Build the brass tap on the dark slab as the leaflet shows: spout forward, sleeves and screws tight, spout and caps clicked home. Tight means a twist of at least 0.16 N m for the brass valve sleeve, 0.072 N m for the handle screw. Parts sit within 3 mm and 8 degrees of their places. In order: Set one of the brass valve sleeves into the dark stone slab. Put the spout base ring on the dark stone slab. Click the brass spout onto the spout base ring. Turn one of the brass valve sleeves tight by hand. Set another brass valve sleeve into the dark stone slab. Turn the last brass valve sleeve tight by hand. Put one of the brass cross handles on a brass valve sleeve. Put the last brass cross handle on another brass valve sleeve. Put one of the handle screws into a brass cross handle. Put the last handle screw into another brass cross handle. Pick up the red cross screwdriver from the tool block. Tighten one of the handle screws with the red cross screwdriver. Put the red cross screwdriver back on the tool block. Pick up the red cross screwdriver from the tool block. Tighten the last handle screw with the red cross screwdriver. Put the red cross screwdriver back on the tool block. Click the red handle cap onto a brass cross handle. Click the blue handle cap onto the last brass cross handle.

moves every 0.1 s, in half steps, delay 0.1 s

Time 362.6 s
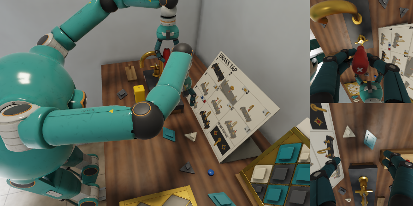C540 R520633403500600500402500478104t500439646i512560647m488560647e490585335 L510600444500600500599500515017t500517645i512482646m488484645e448551485

L500498500500396500500
L501498502500396500500
L501500502500400500500
L500500500500416500500
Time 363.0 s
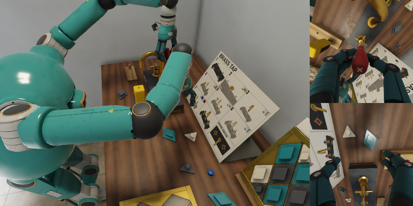C540 R520634403500600500402500478104t500439646i512560647m488560647e490585336 L510600445500600500559500580017t500517645i512482646m488484645e447547483

L499500498500442500500
L499500498500468500500
hold
hold
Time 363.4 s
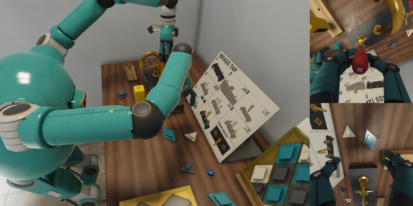C540 R520633403500600500402500478104t500439646i512560647m488560647e490585336 L510600444500600500535500594017t500517645i512482646m488484645e446546483

L498500501
hold
L498500501
L498500501i500523491m500518492
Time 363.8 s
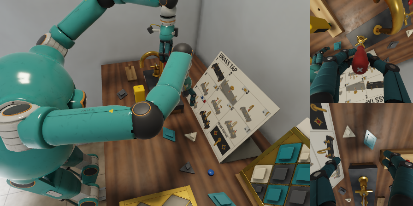C540 R520633403500600500402500478104t500439646i512560647m488560647e490585336 L510600445500600500535500594017t500517645i512482646m488484645e446546483

L498502501
L498502501
hold
hold
hold
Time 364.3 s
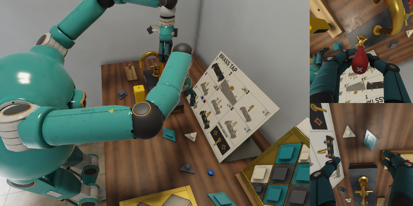C540 R520633403500600500402500478104t500439646i512560647m488560647e490585335 L510601445500600500535500594017t500517645i512481646m488484645e446546483

L500502500
L500504500
L500504500
L500504500
L500506500
L500508500
L500510500
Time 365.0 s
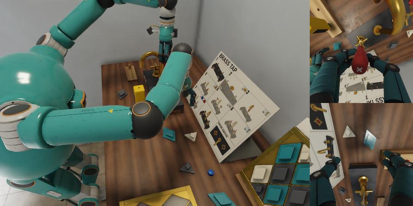C540 R520633403500600500402500478104t500439646i512560647m488560647e490585335 L510601445501600500535500594017t500517645i512481646m488484645e446547484

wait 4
L501508502
L501506502
L501504502
L501502502
L500498500
L502496499
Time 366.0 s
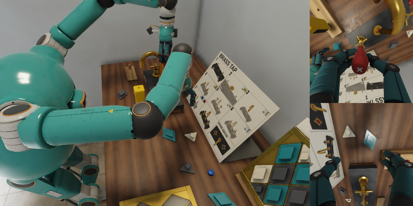C540 R520634403500600500402500478104t500439646i512560647m488560647e490585336 L510601445500600500535500594017t500517645i512481646m488484645e446547484

L502494499
hold
L499498498
hold
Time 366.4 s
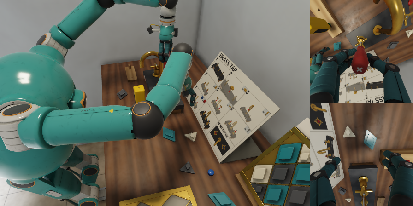C540 R520633403500600500402500478104t500439646i512560647m488560647e490585335 L510600445500600500535500594017t500517645i512481646m488484645e446546483

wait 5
L498498501
hold
L498498501
L497500502
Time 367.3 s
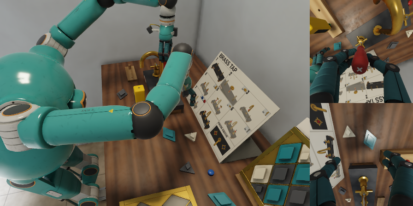C540 R520633403500600500402500478104t500439646i512560647m488560647e490585335 L509600445500600500535500594017t500517645i512481646m488484645e446546483

L497500502
hold
L498500501
hold
L498500501
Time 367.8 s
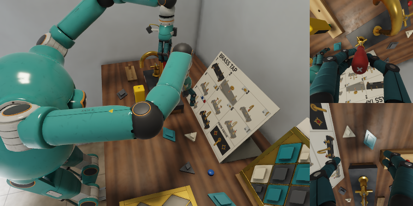C540 R520633403500600500402500478104t500439646i512560647m488560647e490585336 L509600445500600500535500594017t500517645i512481646m488484645e445546484

hold
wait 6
L500502500
hold
L500502500
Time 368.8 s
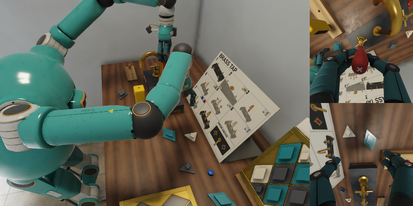C540 R520633403500600500402500478104t500439646i512560647m488560647e490585336 L509601445500600500535500594017t500517645i512481646m488484645e445546484

L500502500
hold
L500502500
hold
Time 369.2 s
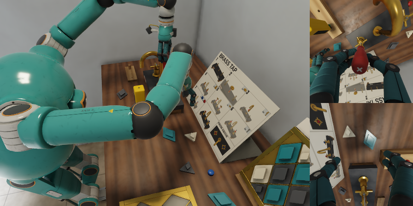C540 R520633403500600500402500478104t500439646i512560647m488560647e490585336 L509601445500600500535500594017t500517645i512481646m488484645e445546484

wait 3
L499500498
L500502500
hold
L501504502
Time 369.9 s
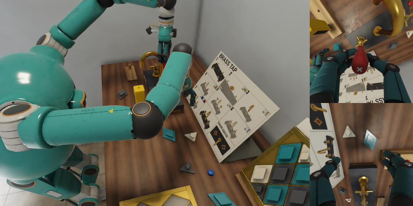C540 R520633403500600500402500478104t500439646i512560647m488560647e490585335 L509601445500600500535500594017t500517645i512481646m488484645e445546484

L500506500
L500506500
hold
L501506502
L501508502
L501510502i500524490m500517493
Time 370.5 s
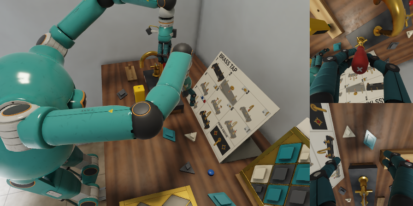C540 R520633403500600500402500478104t500439646i512560647m488560647e490585336 L509602445501600500535500594017t500517645i512481646m488484645e445547485

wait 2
Lt500480491i500519492m500513495
Lt500486495i500515495m500509497
L502508499t500489496i500512496m500507498
L503508498t500491497i500511497m500505499
L503508498t500492498i500509497m500503499
L504508500t500493498
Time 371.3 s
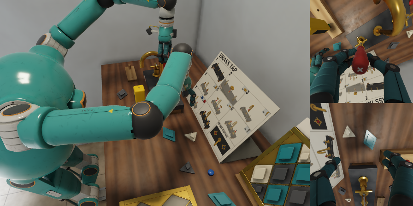C540 R520634403500600500402500478104t500439646i512560647m488560647e490585336 L509602445500600500535500594019t500518645i512481646m488484646e446547484

Lt500494499i500508498m500502500
L503506501t500495499i500507498
L503506498m500501500
L505506497
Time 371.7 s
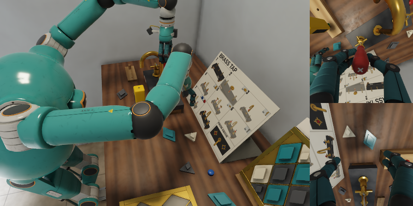C540 R520633403500600500402500478104t500439646i512560647m488560647e490585336 L510602445500600500535500594020t500519646i512481646m488483646e446547484

L503504498i500506499
Lt500495499
L502504499
hold
hold
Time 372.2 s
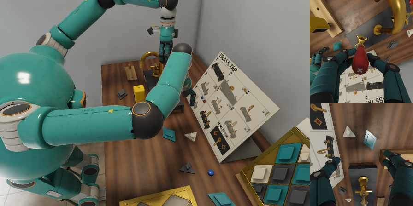C540 R520633403500600500402500478104t500439646i512560647m488560647e490585336 L510601444500600500535500594020t500519646i512481647m488483646e446547483

hold
Lt500489496i500511496m500506498
Lt500480491i500518493m500513495
L500506500t500473486i500524490m500518492
L500506500
L500508500i500524490
L500508500500502500500t500475488m500517493
L500508500500520500500
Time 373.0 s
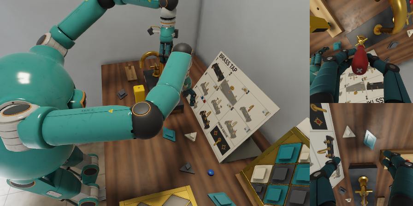C540 R520633403500600500402500478104t500439646i512560647m488560647e490585335 L510602444500600500535500594017t500517645i512481646m488484645e446547483

L500508500500546500500
L501508502501574502500
L501508502501594502500
L500508500500602500500
